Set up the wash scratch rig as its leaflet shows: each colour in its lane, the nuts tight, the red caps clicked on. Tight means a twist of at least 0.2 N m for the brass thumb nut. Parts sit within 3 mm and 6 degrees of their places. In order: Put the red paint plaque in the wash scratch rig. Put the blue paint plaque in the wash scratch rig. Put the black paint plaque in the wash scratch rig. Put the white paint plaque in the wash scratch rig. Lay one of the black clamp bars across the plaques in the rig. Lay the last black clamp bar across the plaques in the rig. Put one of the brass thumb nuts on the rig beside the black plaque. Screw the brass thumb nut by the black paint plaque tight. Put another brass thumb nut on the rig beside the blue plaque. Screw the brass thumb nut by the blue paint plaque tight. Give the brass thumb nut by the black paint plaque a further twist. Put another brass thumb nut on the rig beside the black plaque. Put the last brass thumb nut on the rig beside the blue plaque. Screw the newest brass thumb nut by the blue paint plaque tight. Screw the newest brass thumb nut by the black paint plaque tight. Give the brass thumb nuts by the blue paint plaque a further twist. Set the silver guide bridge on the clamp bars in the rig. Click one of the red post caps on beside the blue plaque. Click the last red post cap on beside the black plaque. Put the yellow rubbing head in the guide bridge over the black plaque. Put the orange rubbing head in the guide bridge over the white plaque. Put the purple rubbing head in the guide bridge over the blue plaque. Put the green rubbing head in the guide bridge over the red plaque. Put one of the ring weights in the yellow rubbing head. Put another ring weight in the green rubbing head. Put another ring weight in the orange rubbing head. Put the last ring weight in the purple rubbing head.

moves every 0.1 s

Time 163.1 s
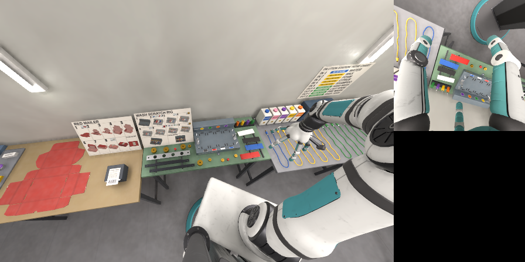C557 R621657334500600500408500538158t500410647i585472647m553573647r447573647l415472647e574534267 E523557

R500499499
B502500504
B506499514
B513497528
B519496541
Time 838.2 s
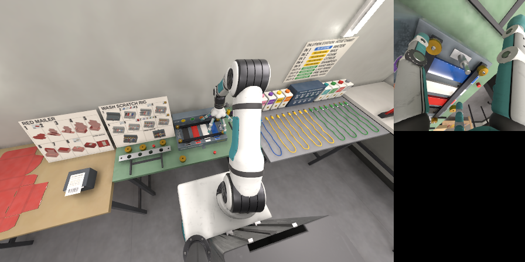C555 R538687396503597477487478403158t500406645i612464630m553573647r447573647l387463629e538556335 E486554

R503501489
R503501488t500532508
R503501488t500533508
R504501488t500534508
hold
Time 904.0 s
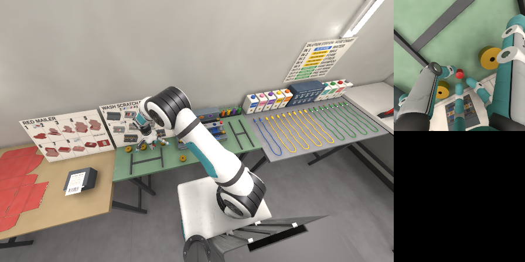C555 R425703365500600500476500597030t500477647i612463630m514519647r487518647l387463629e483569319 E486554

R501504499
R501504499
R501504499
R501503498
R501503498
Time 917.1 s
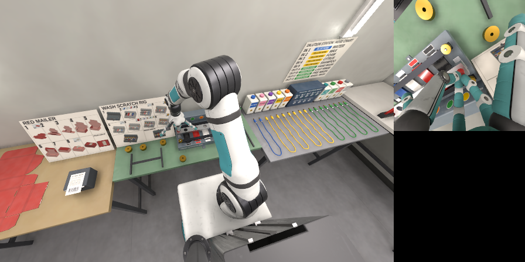C555 R470678381500600500476500597001t500493647i613464629m507507648r494506650l389464631e512547317 E486554

Rt500506497i499500501m494494495r506493495l499499498
Rt500508495i498501502m493494493r509491495l500499500
Rt500508495i497501503m492493494r509491495l501500501
Rt500506496i497501503m493494496r509492495
Rt500506497m493494497
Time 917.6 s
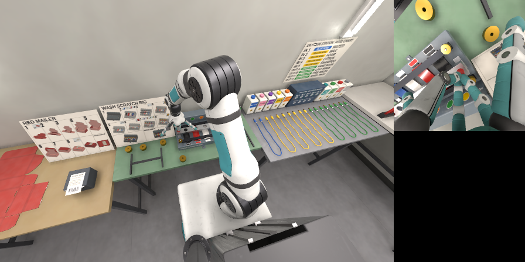C555 R470678381500600500476500597000t500494647i610464632m506504649r494504650l391464633e512547317 E486554

Rt500507496m493494496
Rt500508495m493493495
R501501499t500509494i499500501m492493494r510492494l501501501
Rt500510494m492492494r510491494
R501502499t500511494i499500501m491492494r511490493
R501503499t500511493i499500501m491491493l501500501
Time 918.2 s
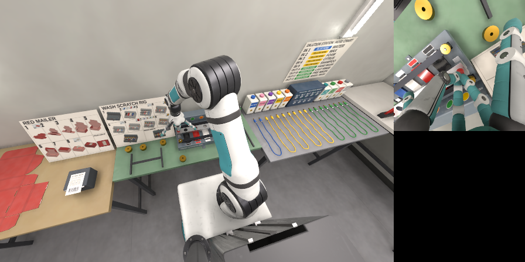C555 R470678381499600500476500597000t500493647i608465633m506504649r494503650l392465634e512547317 E486554

R502504499t500513492r512489492
R502505499i499500501m490490492
R502505499t500514491r513488491l501500501
R502506499t500515491i499501501m489489492r513487491
Rt500516490i499501501m488489491r514487490l501501501
R502507498t500517489i498501501m488489490r514486489l501501501
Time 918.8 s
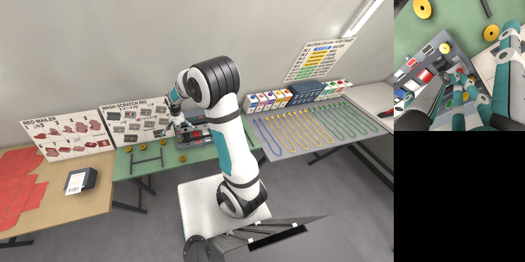C555 R470678382499600501476499597000t500493647i607465635m505502648r494502650l393465635e511548318 E486554

R502508497t500518488m488488489r515486489l501501501
R502508497i498500501m487488489l502500501
R502509497t500519487i495501503m487487489r516485488
R502510497t500520486i494502504m487487488r516484487l501500501
R503511497t500521486i494502504m486486488r517484487l504501502
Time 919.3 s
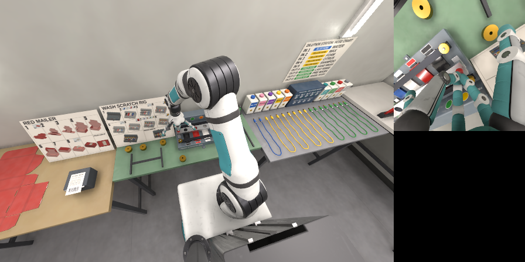C555 R470679382499600501476499597000t500493647i602467638m505502647r494501649l395466636e511548318 E486554

R503512497t500522485i496502503m486486487r517483486l504502503
R503513497t500523484i497501502m485485487r518483486l503501502
R503515497t500523483i497501502m485485486r518482485l505502503
R503516497t500519487i498500501m487488489r517485487l504501502
R501500501500500500500t500515491i500499500m490491493r514488491l503501502
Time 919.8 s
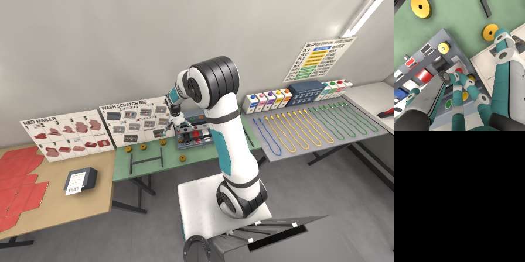C555 R469679383499600501476498597000t500493647i596469641m505502647r494501649l402468641e511548319 E486554

Rt500511494i503499498m492495496r511492494l499500499
R500501501t500509495i505499497m493495496r509494495l496499498
Ri505499497m492494495r510492494l496499497
Rt500509495i504499497l496498497
Rt500510494i503499498m491493494
Rt500511494m491492494l498499499
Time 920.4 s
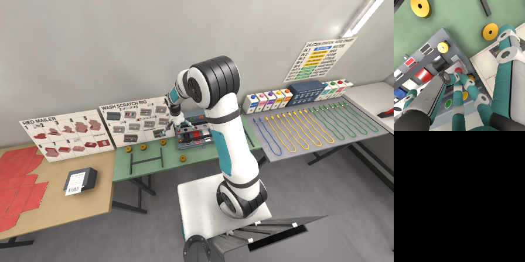C555 R470679383499600501476498597000t500494647i602467638m506503649r494503650l398467637e511548318 E486554

R503494499t500507495i502499498m493496495r508494495l497499498
R505486501499500500500t500495498i505498496m500505497r501505498l494498496
R513480505499499500500t500482501i509497493m507515500r495513497l492498493
R522479510499498500500t500482501m506513498r492517498l492498493
R531484515499496501500i505498495m507513500r491516500l496499496
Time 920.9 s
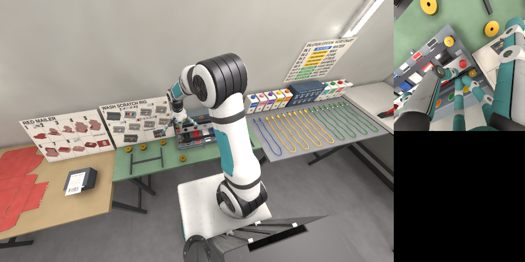C555 R475672385499600500474500597017t500480647i611464631m510513647r492511647l391465632e516545316 E486554

R538492521500494502500r494509500l498499498
R542497524500493503500r497504499
R543496525500492503500i504499497
R543497525501492502500i504499496l496499496
R544499523501493502500
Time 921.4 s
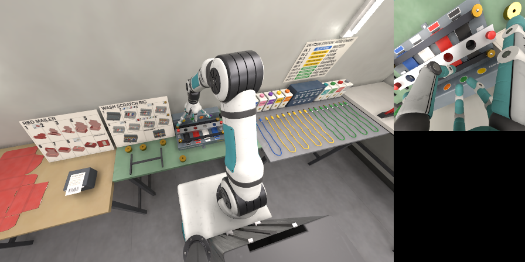C555 R494669397494600499463498593033t500475647i611464631m514520647r485520647l391464633e525545320 E486554

R544500523500493502500i501500499
R544500524500493502500l498499498
R544501524501493502500
R544501523501493503500
R544499522501492503500l496499496
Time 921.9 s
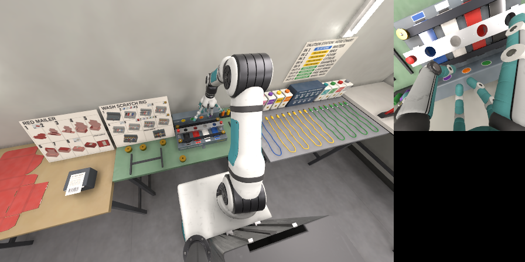C555 R519670411489599498450496586034t500475647i613463629m514520647r485520647l391464633e535550328 E486554

R544497522501492502500
R544498522500493502500
R545500522500493502500
R545500524501493502500
R544500525501493502500
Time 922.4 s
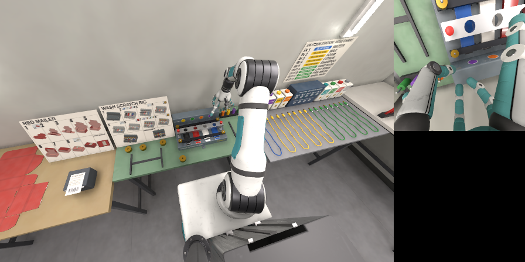C555 R543669424485599497438493578034t500475647i613463629m514520647r485520647l391465632e545558337 E486554

R543500525500493503500
R543501526500493503500
R539507525501494502500
R533516523
R522523516501499500500
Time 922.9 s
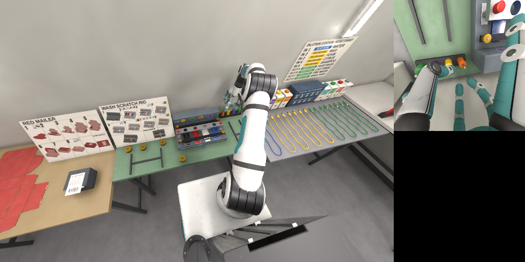C555 R564673438481598495430490571034t500475647i613463629m514520647r485520647l391465632e556575348 E486554

R512527509
R504523503
R500516499
R499508499
hold
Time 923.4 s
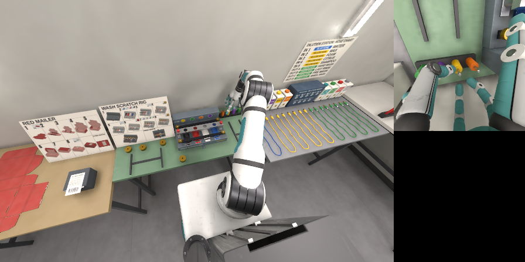C555 R567683441481598495430489570034t500475647i613463629m514520647r485520647l391465632e558584351 E486554

hold
hold
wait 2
R499499498
hold
R499498499
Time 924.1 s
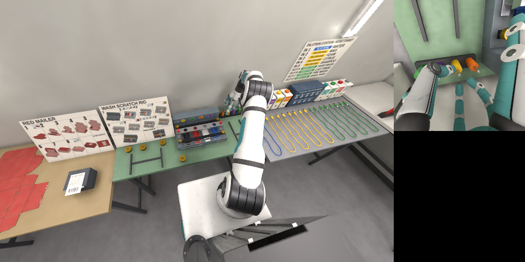C555 R567684441481598496430489570034t500475647i613463629m514520647r485520647l391465632e558583351 E486554

hold
hold
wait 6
R499501499
R498503499500500499500
R498505499
